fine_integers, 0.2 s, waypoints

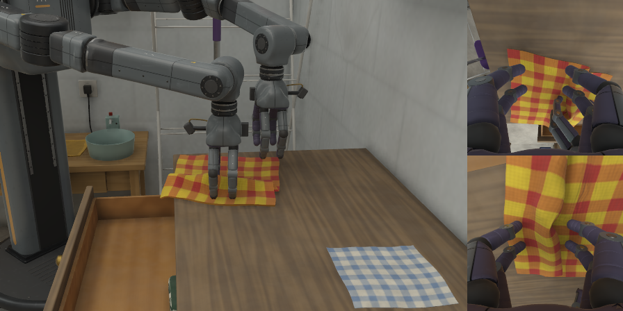R 786 -20 800, 0 0 -100, -60 80 0, 80, tips 22 -50 176, 22 49 176, -22 50 176, -22 -50 176. L 807 136 857, 0 -1 -100, 71 -71 0, 72, tips 22 45 176, 22 -46 176, -22 -46 176, -22 45 176. Camera 1467 -866 1314, -57 73 -38, 79 62 1
78620,-2049,80017,-9879,29788,26,8021,2204,-5019,17581,2211,4922,17553,-2211,4959,17578,-2211,-4982,17591,80720,13563,85687,28982,11986,-37,7179,2179,4532,17605,2211,-4567,17558,-2211,-4554,17604,-2211,4539,17600

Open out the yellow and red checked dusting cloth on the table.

78615,-2043,79614,-9892,29789,20,13966,2204,-8319,17281,2211,8522,17253,-2211,8659,17278,-2211,-8582,17291,80758,13558,85630,28984,11987,-44,7165,2178,4548,17606,2211,-4582,17573,-2211,-4546,17600,-2211,4552,17612
